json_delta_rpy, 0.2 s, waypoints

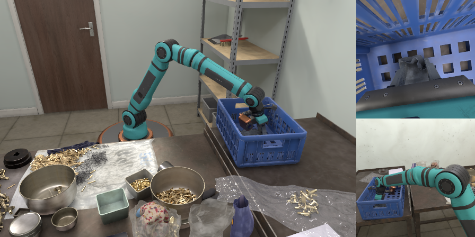R 653 664 788, 1 35 -94, 100 -3 0, 45. Camera 1737 -24 1511, -86 18 -47, 20 98 1

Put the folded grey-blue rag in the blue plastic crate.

{"arm": {"position": {"x": -2.1, "y": -0.1, "z": 0.3}, "rotation": {"roll": -0.3, "pitch": -4.8, "yaw": -1.6}}}
